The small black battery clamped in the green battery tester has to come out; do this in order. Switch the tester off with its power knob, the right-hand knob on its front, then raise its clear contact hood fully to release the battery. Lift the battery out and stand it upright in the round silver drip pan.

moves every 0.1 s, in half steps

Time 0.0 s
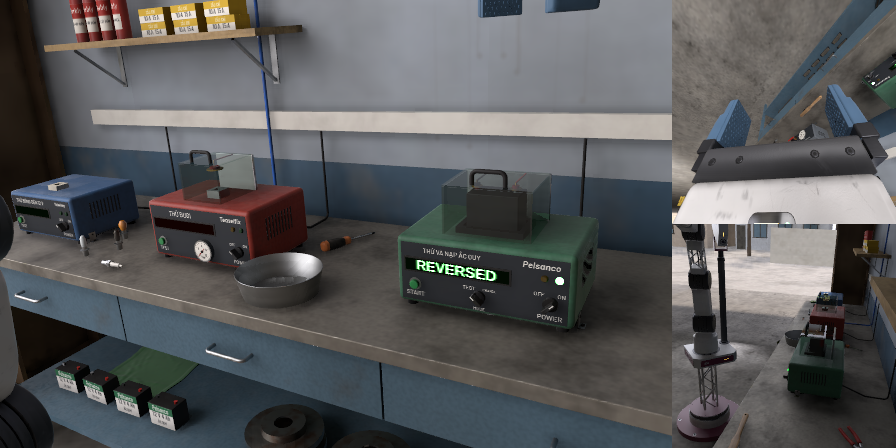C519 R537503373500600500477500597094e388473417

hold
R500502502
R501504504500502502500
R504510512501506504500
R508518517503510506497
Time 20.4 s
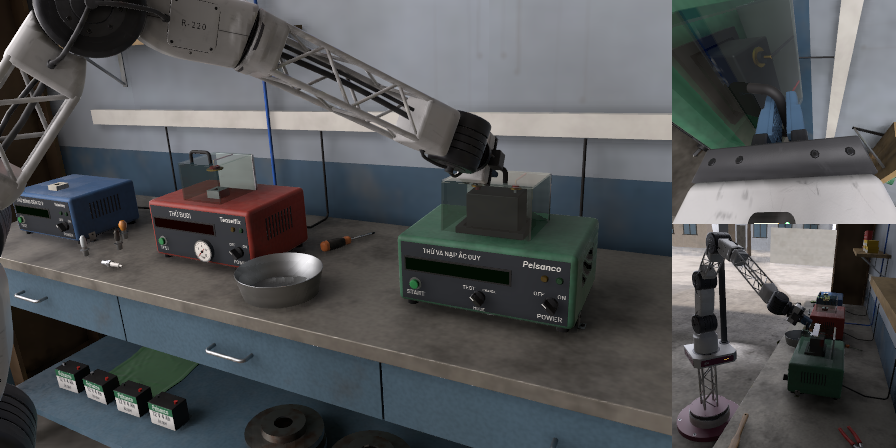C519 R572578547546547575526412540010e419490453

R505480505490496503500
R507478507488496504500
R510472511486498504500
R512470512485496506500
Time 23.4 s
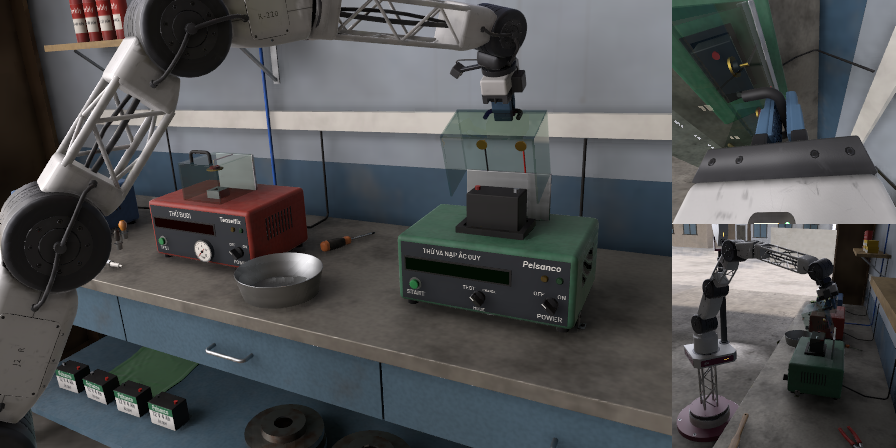C519 R586556569521592533550462578010e441500475

R506502511494496503500
R508502513495494505500
R510502517493494505500
R513502518493494505500
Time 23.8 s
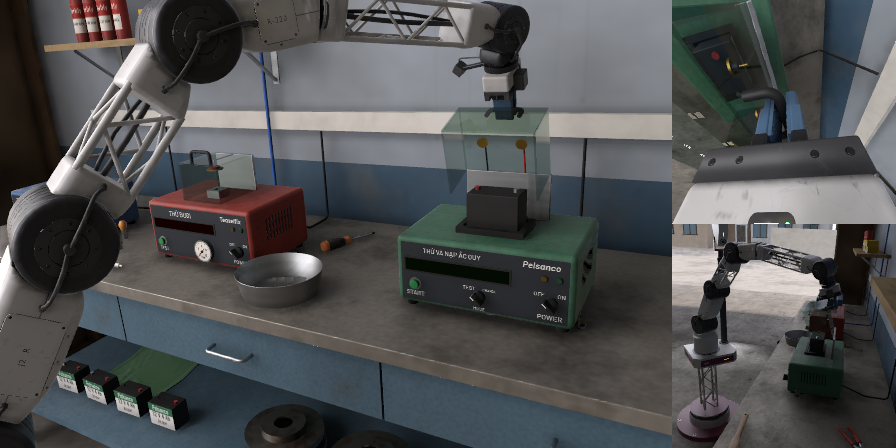C519 R587556571518594529550466579010e444503478

R513502520491496507500
R515502522491496507500
R513502522491494507500
R513504518491494505500
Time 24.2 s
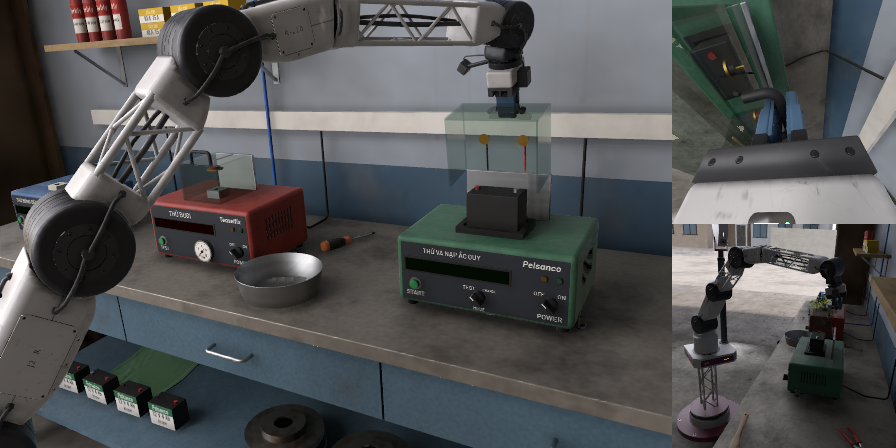C519 R590556576513597521552475582010e450509483

R512502516493494505500
R510502515495494505500
R508502511495496505500
R505502509
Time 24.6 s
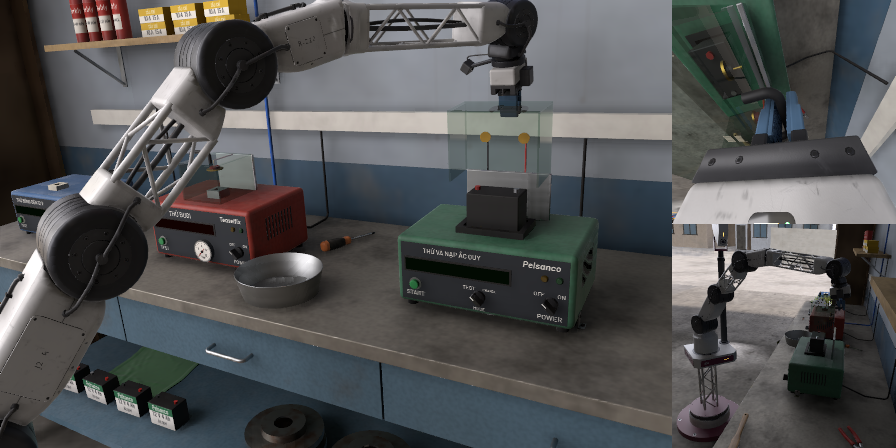C519 R592557579510598516553481583010e454514487

R505500507498494502500
hold
hold
hold
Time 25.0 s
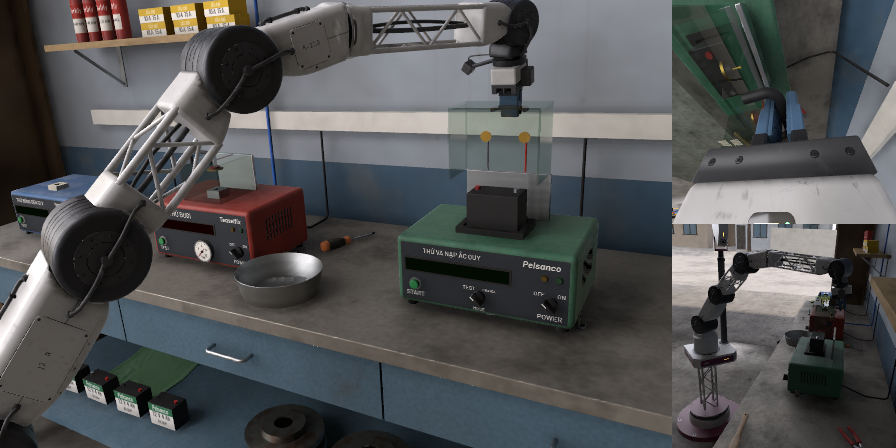C519 R592557580509599514553483583010e455516489

R505500505498496502500
R506502511495496505500
R508502513495496505500
R506502513497496505500
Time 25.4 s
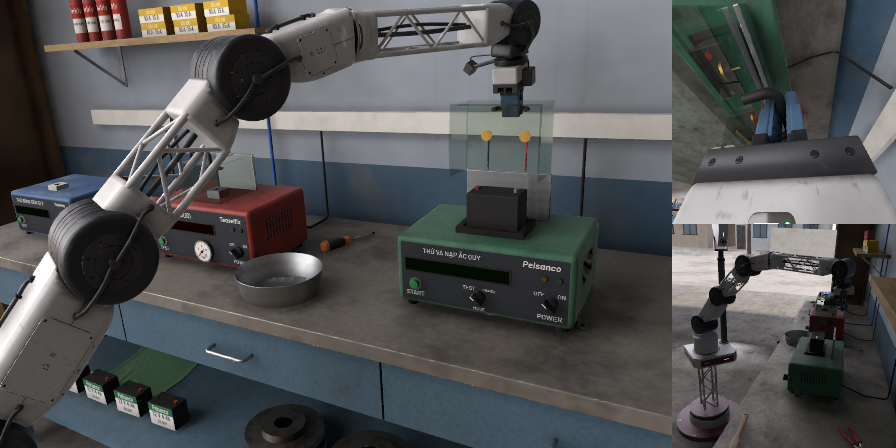C519 R593557581507599511553487584010e458519491

R503502508
hold
hold
R503502508498496502500
R506504513495496505500
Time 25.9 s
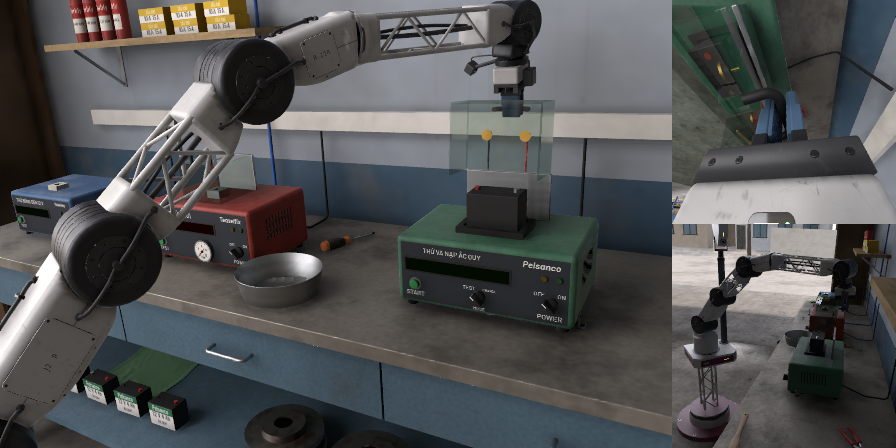C519 R594558582506599509553489584010e460522493

R506506515493496505500
R506506513495496505500
hold
R503502506
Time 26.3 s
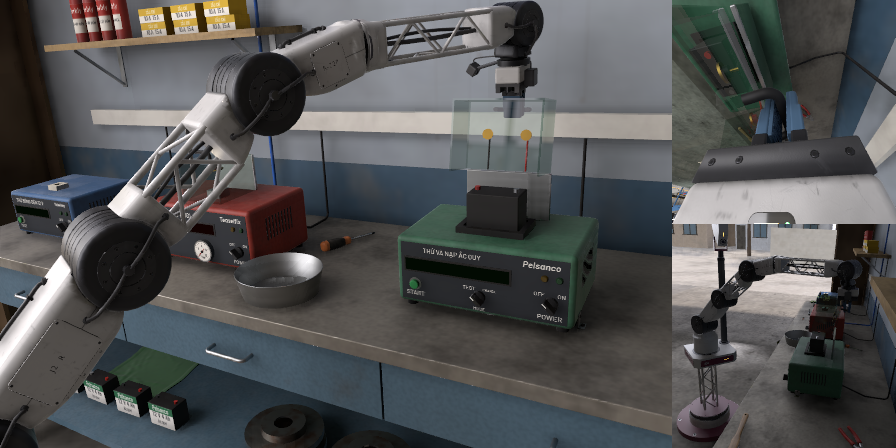C519 R595559584504600505553494584010e463526496

hold
hold
R505504509498496502500
R508508513497496505500
R513510518495496505500
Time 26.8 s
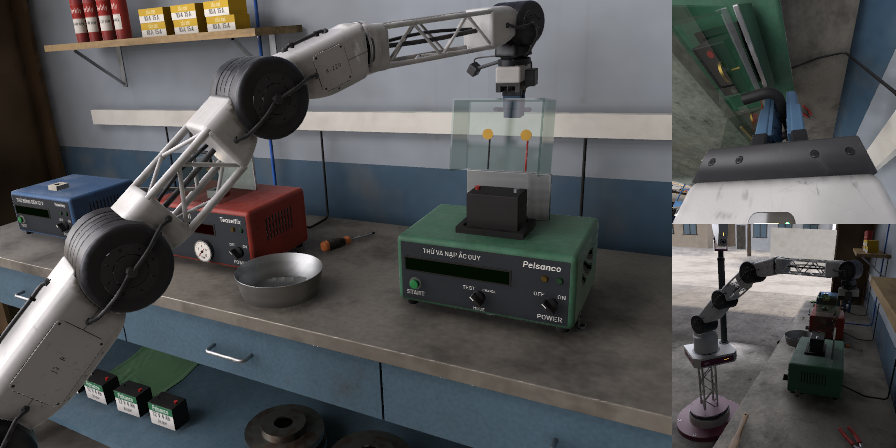C519 R595559584502600503553497584010e464528497

R515512522497496505500
R515512520498496502497
hold
hold
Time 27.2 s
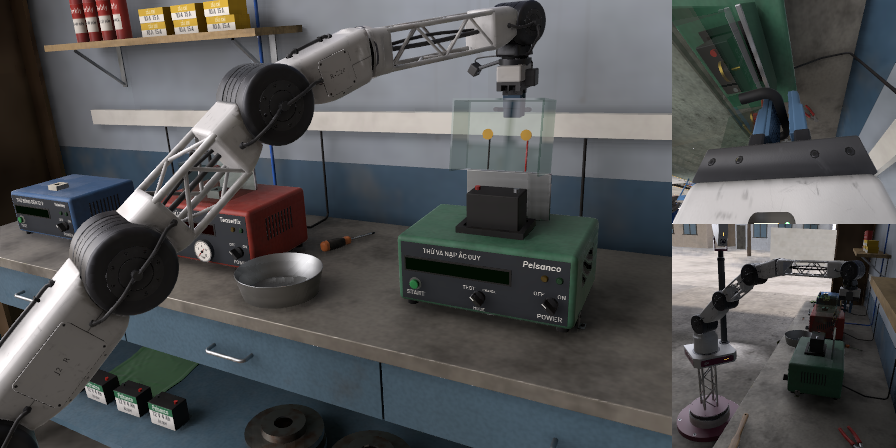C519 R595559584500600499554501584014e466531499

hold
R513512518502496500496
hold
R510512515504496499496
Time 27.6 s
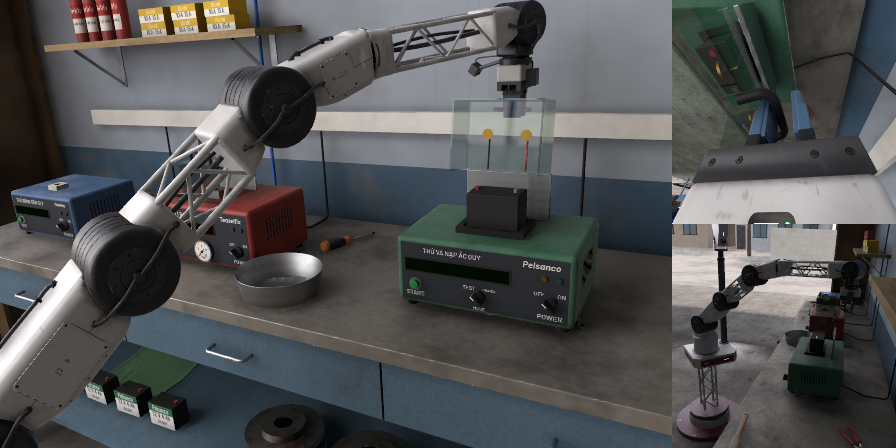C519 R595559585500600499554501584022e467532499

hold
R510512513502496500496
hold
hold
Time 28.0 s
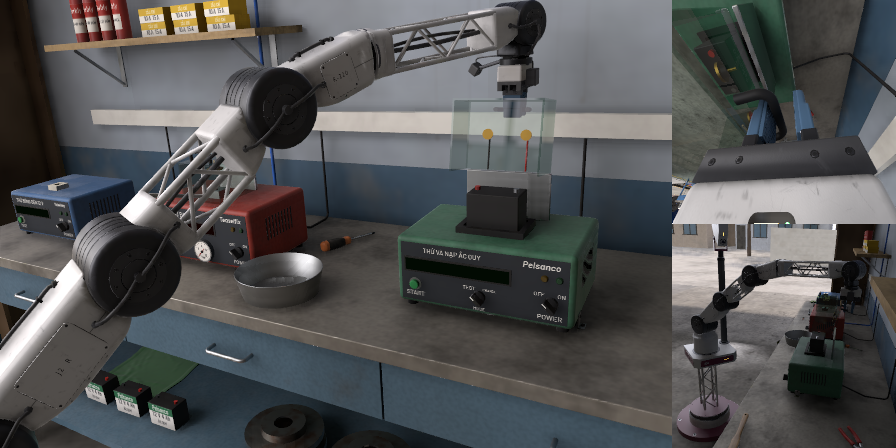C519 R596559585500600499554501584024e467533500

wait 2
R510512513502496500506
R510512513502496500515
R505508503
R494496485502496500496
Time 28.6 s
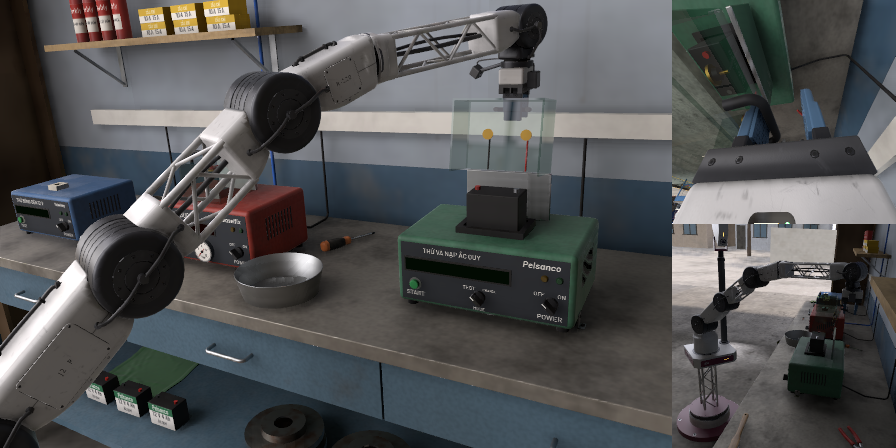C519 R597560586500600500553501585039e468534500

R489488481
hold
hold
R500500500500500500496
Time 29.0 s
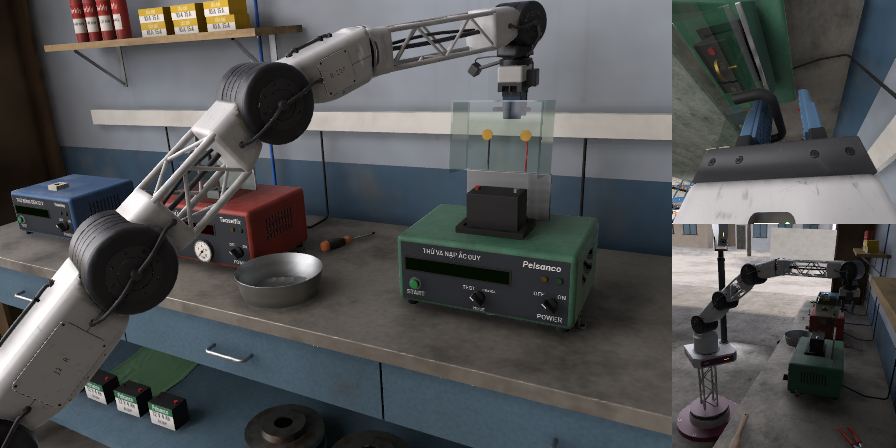C519 R595559584500600501551500586035e466531498

hold
R500500500500502500496
hold
R500500500500500500497
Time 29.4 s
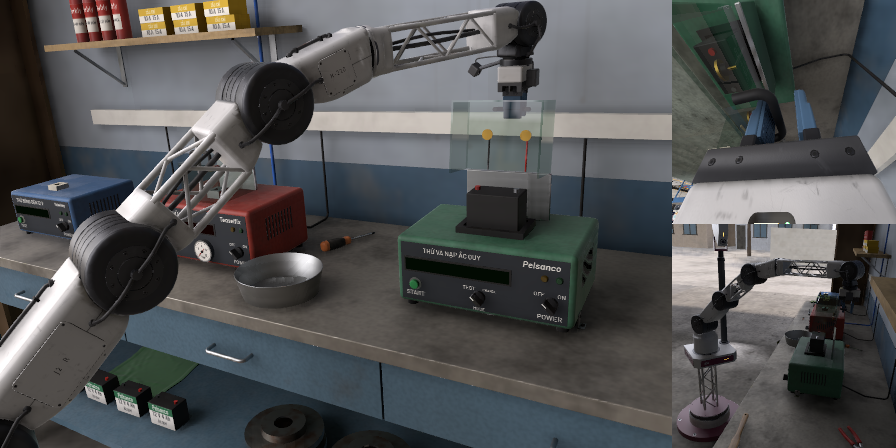C519 R595559584500600501552500585027e466531498

hold
hold
R495498495500500500496
R493496491
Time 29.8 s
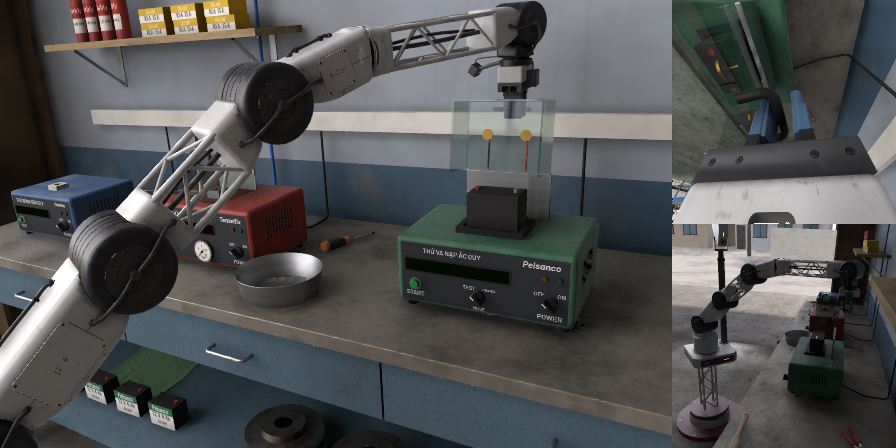C519 R595559584500600500552500585020e466530498

R495492493
R498496498
hold
hold
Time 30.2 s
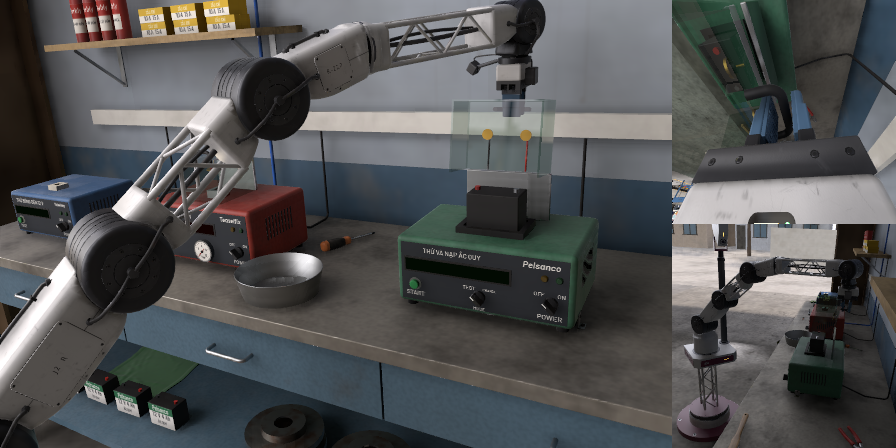C519 R594558583500600501552500585020e465528497

R500500500500500500497
hold
hold
hold
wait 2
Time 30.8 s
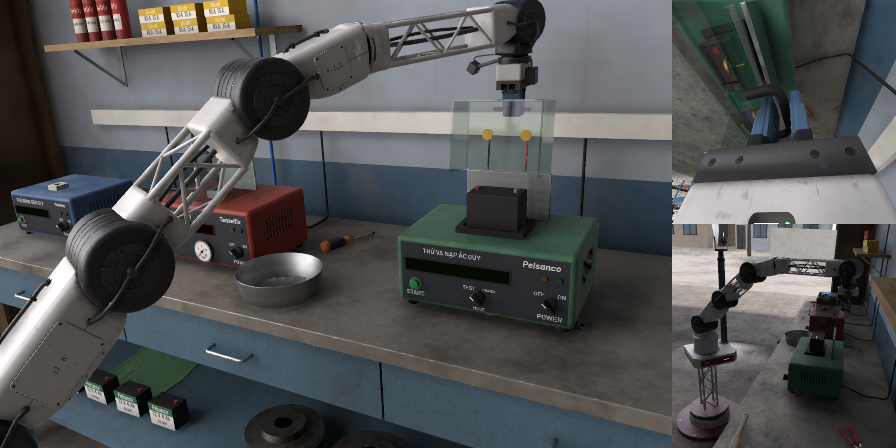C519 R594558583500600501552500585017e465528497

R500496500
R500490502
R500476502
R502464502
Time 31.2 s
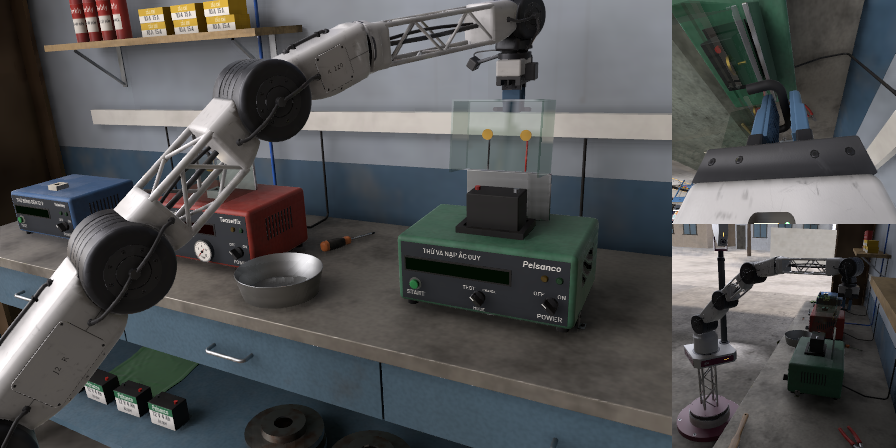C519 R594554583500600501552500585017e465529497

R502448502
R500442500500498500500
R490440497500488500500
R481450497500476500500
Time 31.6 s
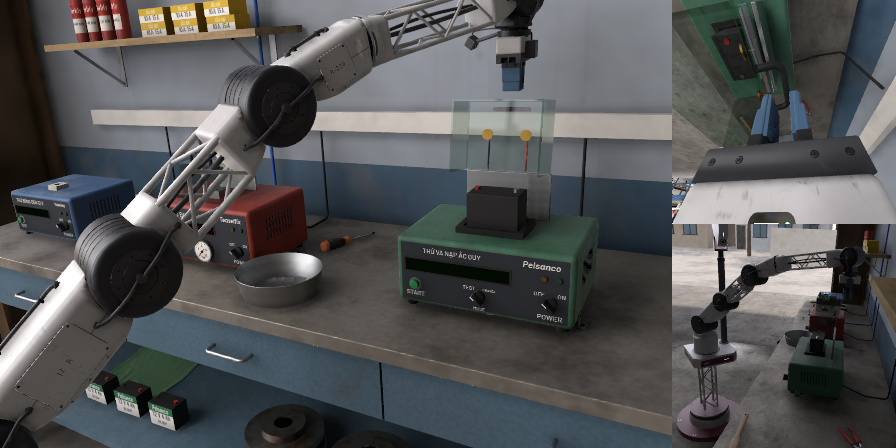C519 R593542583500600501547499588017e467532499

R473464498500466500500
R474478500500462500500
R476486501498460500500
R476488501498460498503
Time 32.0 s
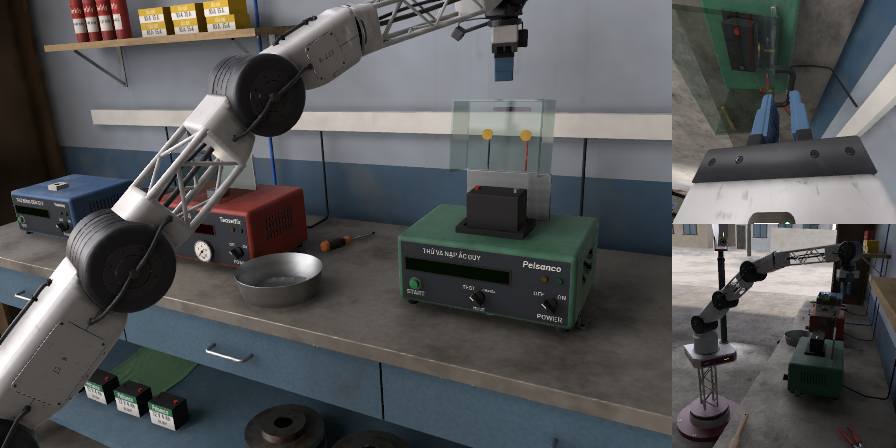C519 R588538583500600500521500598017e463527498

R476492499498462498500
R476492499497462496506
R475496497497462494500
R476498499495462493504
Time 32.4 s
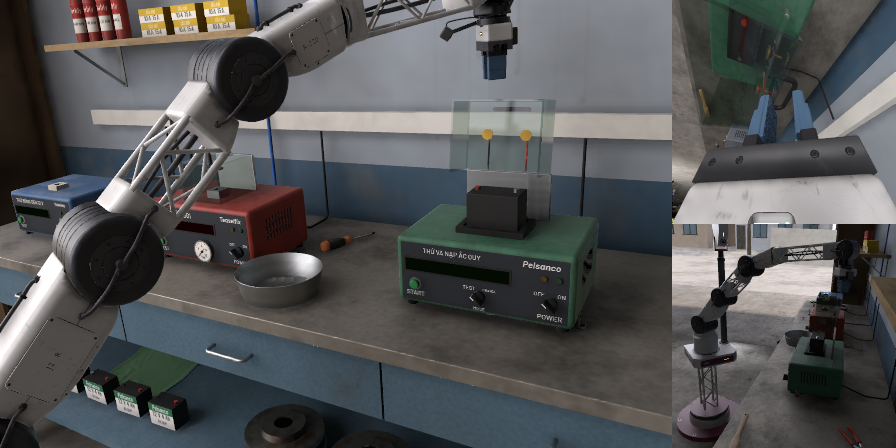C519 R583537582504600499493502600027e456520496

R476496499493462493500
R476496499491462491505
R477498497489464491500
R478498499488464490505
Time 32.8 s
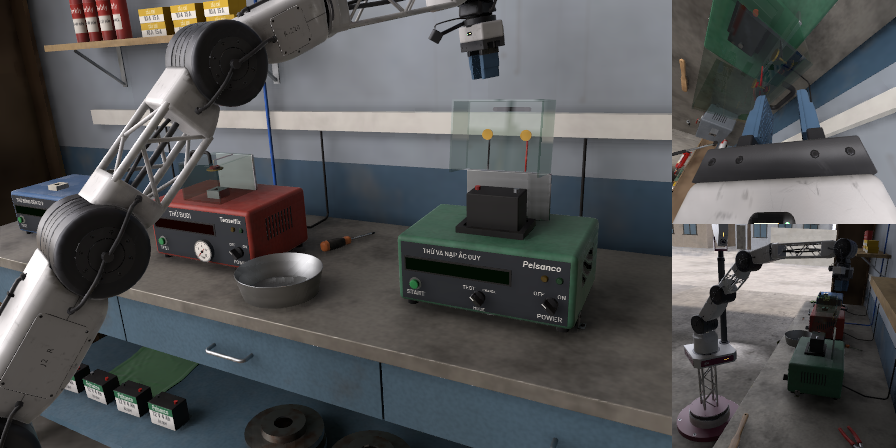C519 R578536582511599493467510594037e449513494

R478502499489464491500
R475496497486464490505
R477500497484464490500
R477500497484466490505
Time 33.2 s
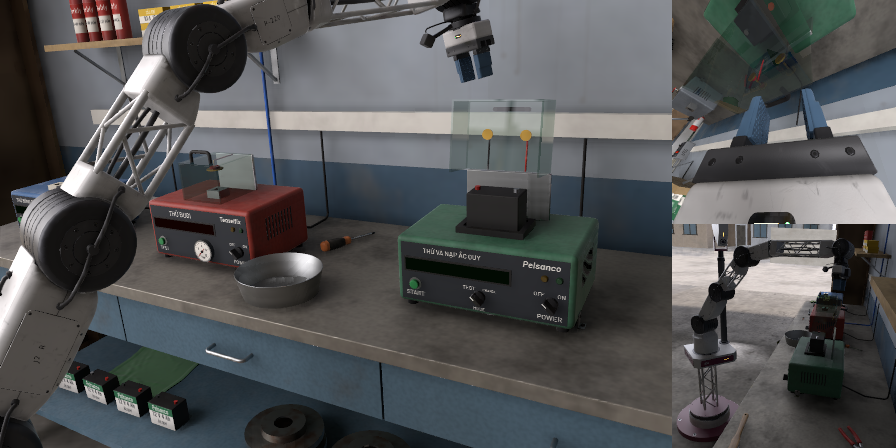C519 R573536582519597489447520582042e442507492

R479502497484466490500
R480502499482466490505
R478502499481468491500
R478502499481468491505
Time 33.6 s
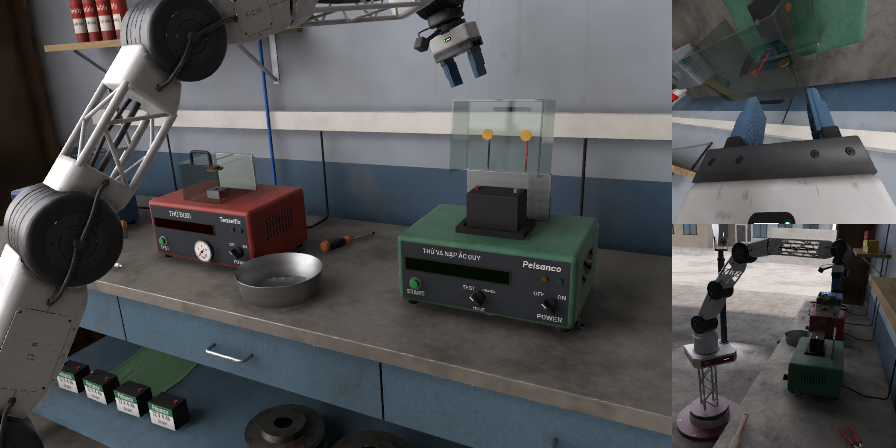C519 R568537581531593482429535561057e434503490

R480500499479468491500
R480500499477468491506
R480504501477470491500
R480502499477470491505
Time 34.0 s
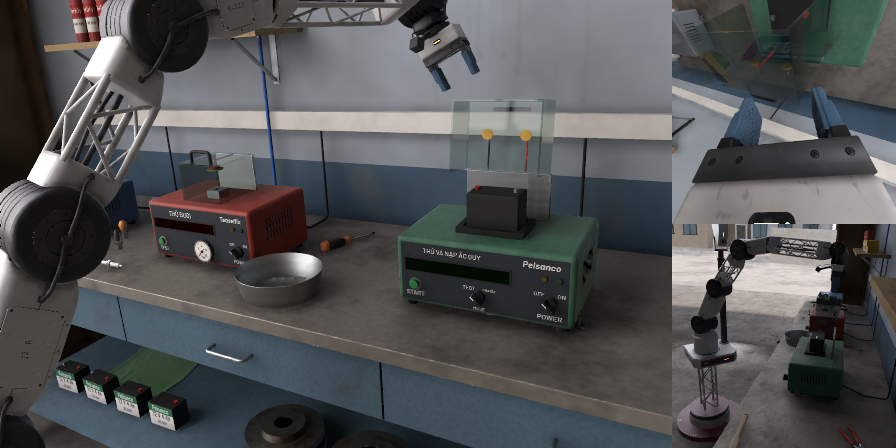C519 R564537581542587475420548537068e428499489

R482504499475470493500
R481502497475472493505
R481502497473474492500
R481504497473474492504
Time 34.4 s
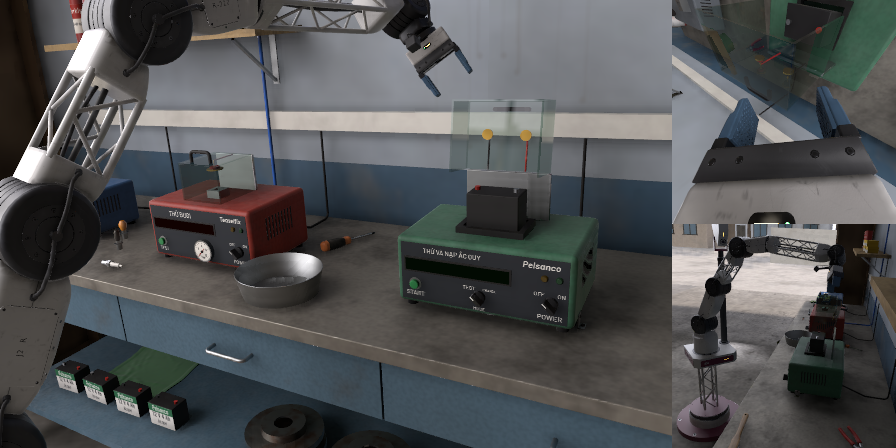C519 R560538580552579468419557510077e422496488

R481506497471474494500
R481508497471474494505
R483510496469476494500
R483506494469478494504
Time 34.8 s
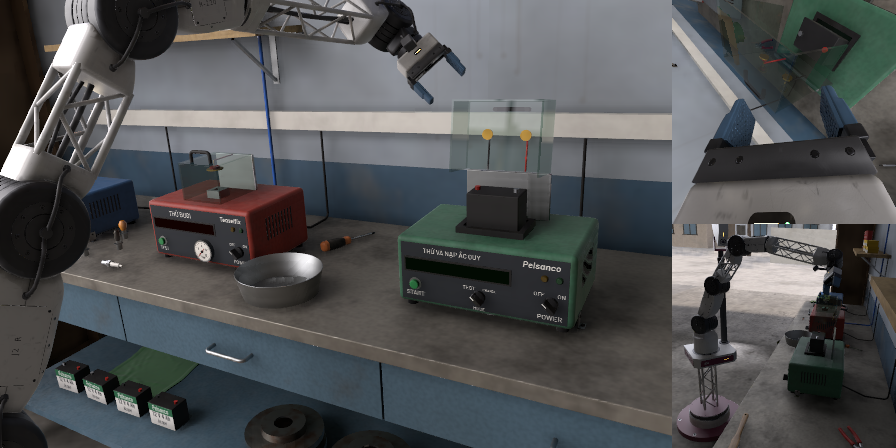C519 R557539579562569463422560482086e417493487

R483510496469478494500
R482512499467478495503
R483512496467480495500
R485514496465482495503
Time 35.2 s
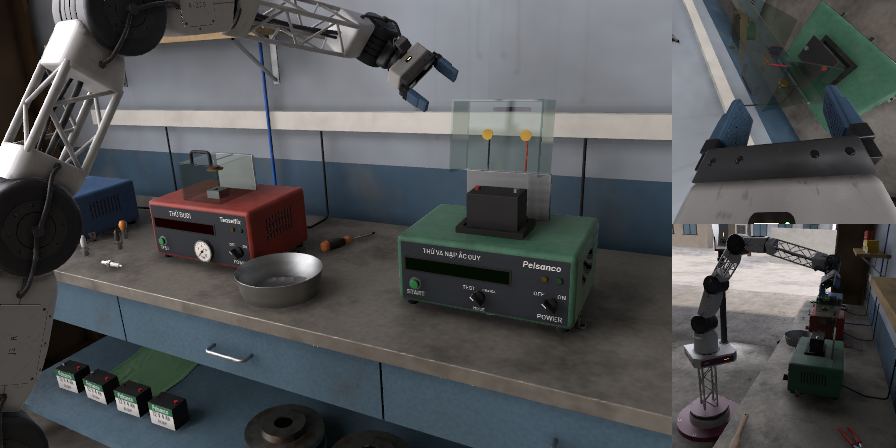C519 R553542579570557458429555456092e413491486

R487518496465484495500
R486522498465484495500
R486524498465484495500
R488524498463486495500
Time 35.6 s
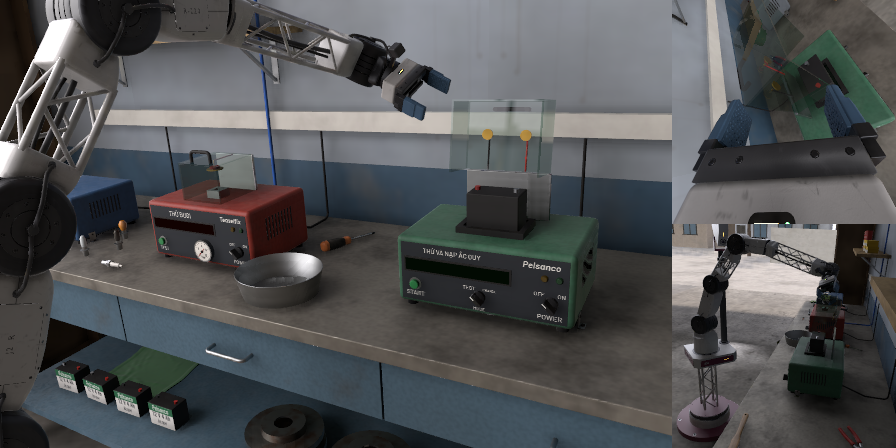C519 R550546578578543454437544435092e411491487

R491526495463488495500
R493530493463490495500
R495538493461490495500
R495544495461492495500
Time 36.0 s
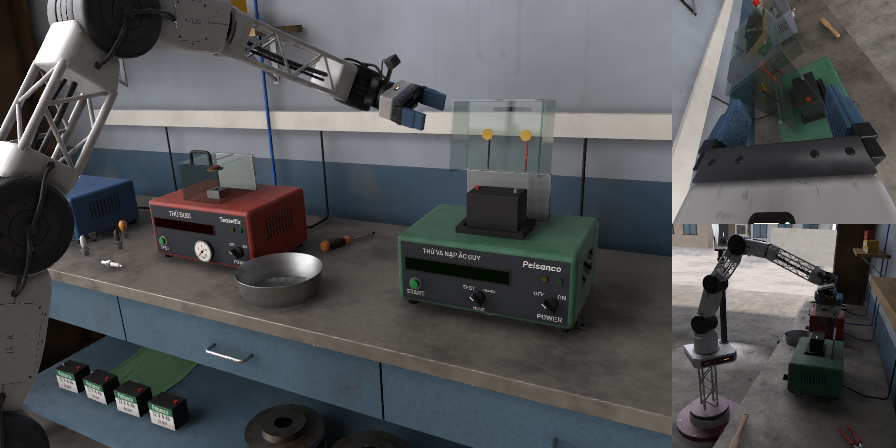C519 R549553577582527450444525421092e410492488

R495550493463492495500
R499558492463494495500e515508518
R504570487465496495500
R508578487469498494500
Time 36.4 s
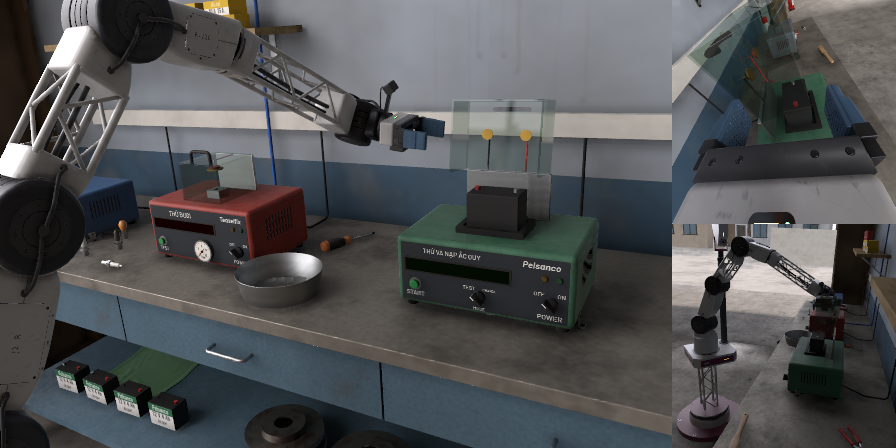C519 R549566574585510449448506415092e413495492

R510570488479498495500
R511564490487500496500
R511550492
R509542495498500498500
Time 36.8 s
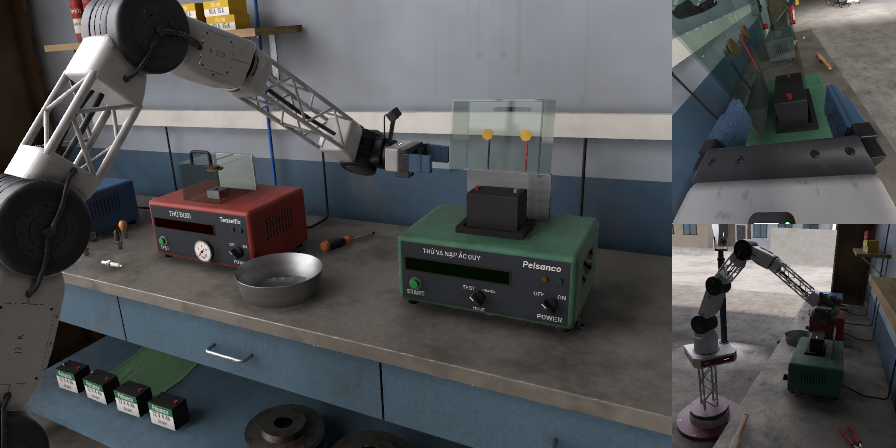C519 R551578573586504448448500414092e418499496

R507528495
R505520495
R504508497
hold
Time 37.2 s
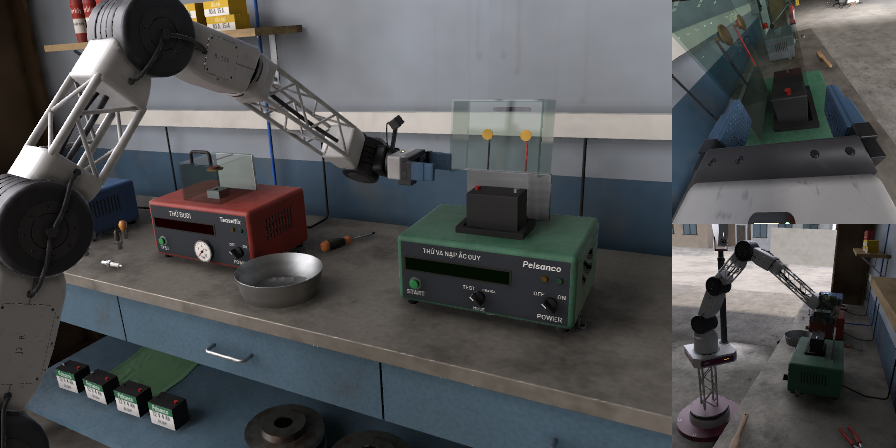C519 R552582572586503448448500414092e420501497

hold
R500502500
R500506500
R502512500
R502518500
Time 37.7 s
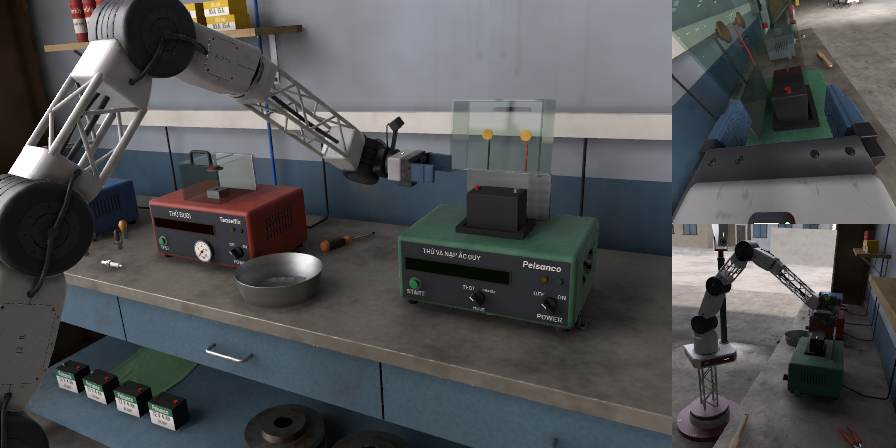C519 R552583572586504448448500414092e420501498

R504524499
R506532499
R508538497
R511542494
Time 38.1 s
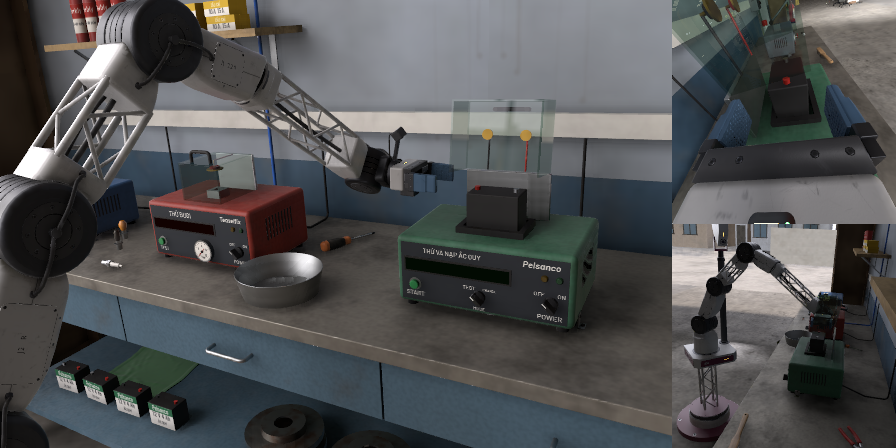C519 R554590572586504448448500414092e423503500

R516542488500500498500
R522542483
R527534480
R535526477
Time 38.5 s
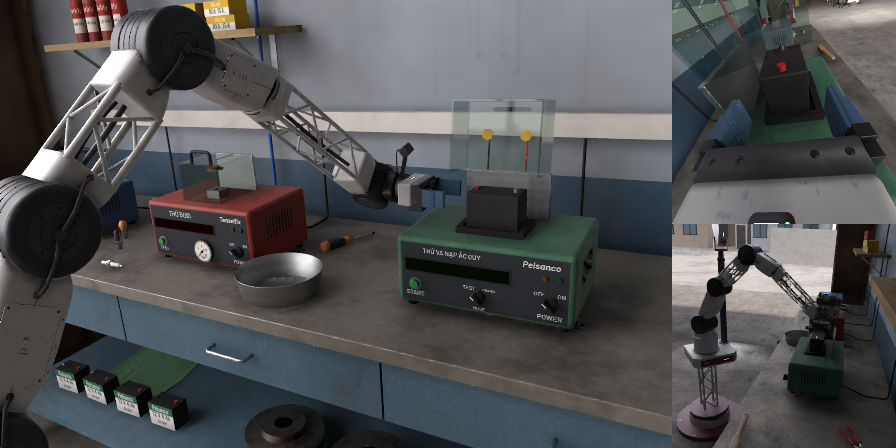C519 R557597569586503448448500414092e427507501

R541518474
R545512476
R541506478500500498500
R539502476
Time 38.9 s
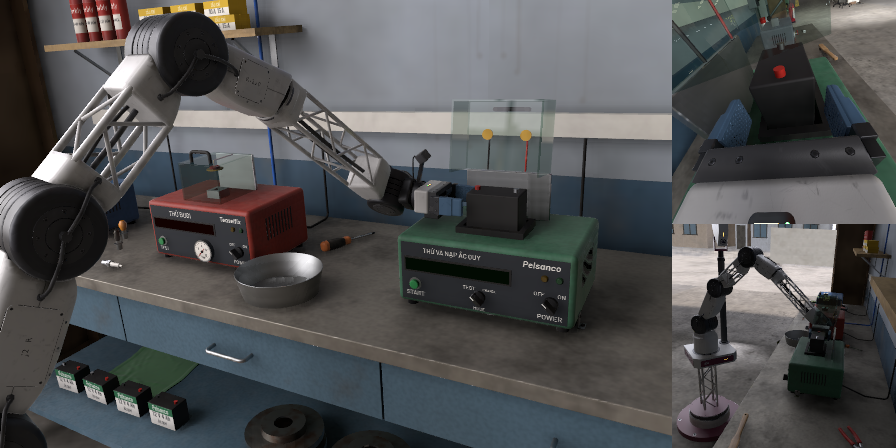C519 R567601564586502448448500414092e433509500

R533502477
R527502480
R524502485
R521498489
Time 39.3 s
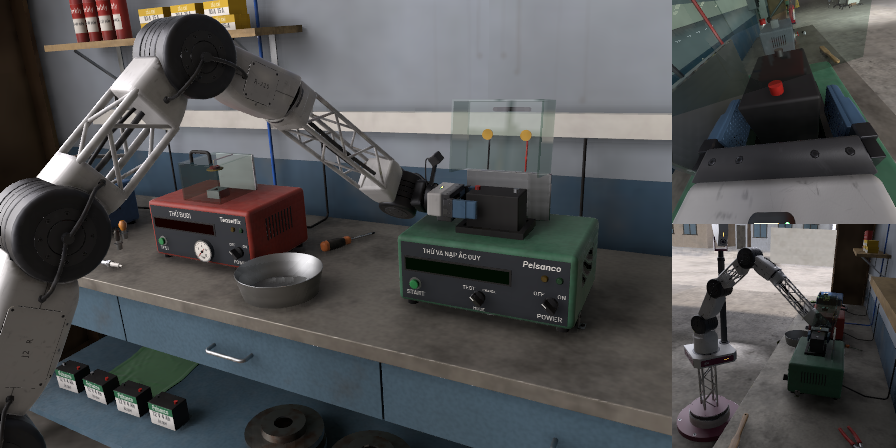C519 R573601559586502448448501414092e436510498

R513498494
R506500497
R502500500
hold
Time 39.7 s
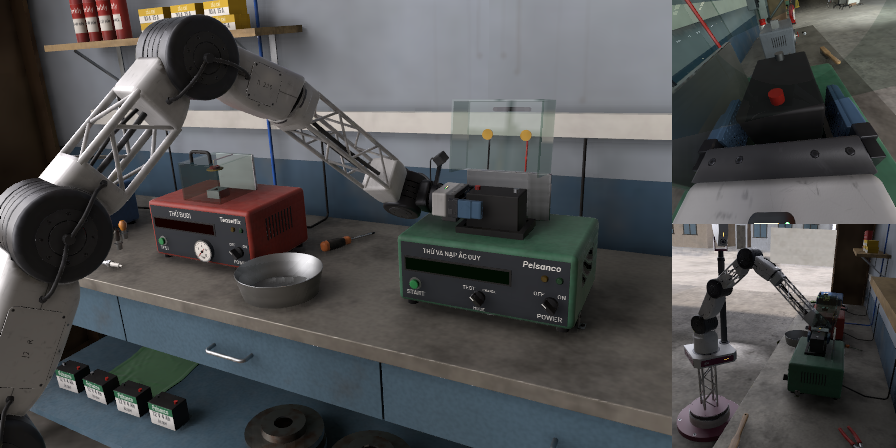C519 R575601558586502448448501414092e437511498

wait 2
R500500500498500500460
R500500500498500500460
R500500500500500500460
hold
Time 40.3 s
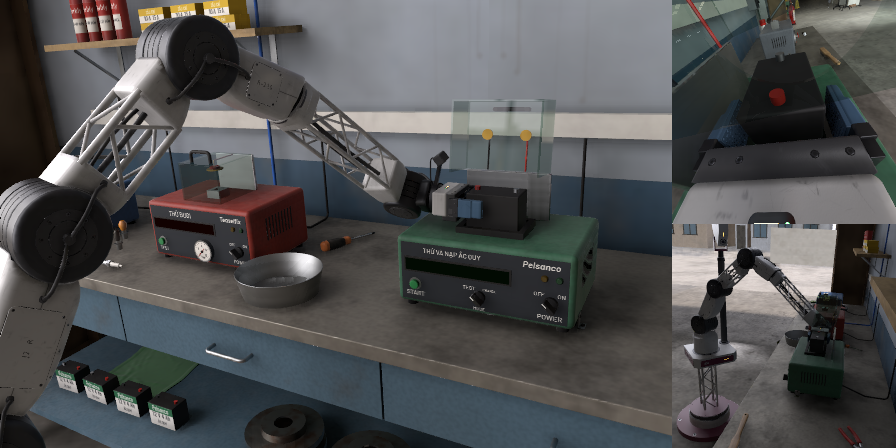C519 R575601558586502448448500414092e437511498

R500500500500500500460
R500500500500500500460
R500500502500500500490
R500500502500500500490
R500500502500500500490
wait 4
R500498500
R500496500
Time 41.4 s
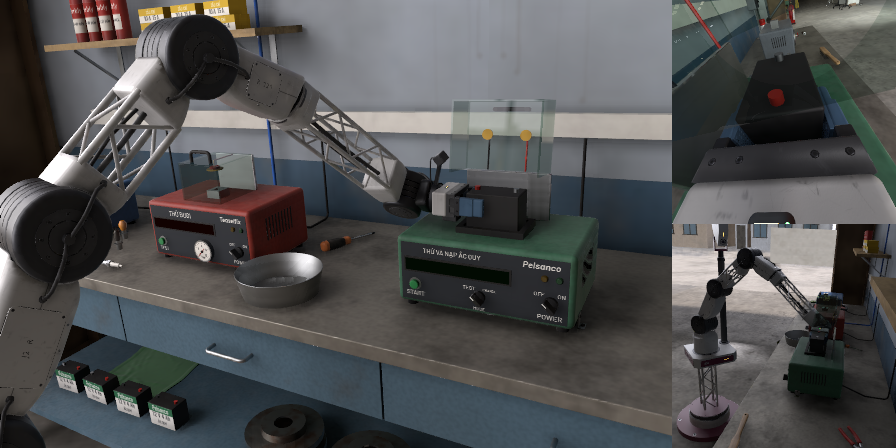C519 R575601558586502448448500414070e437511498

R500490500
R498484500
R496478499
R495472497
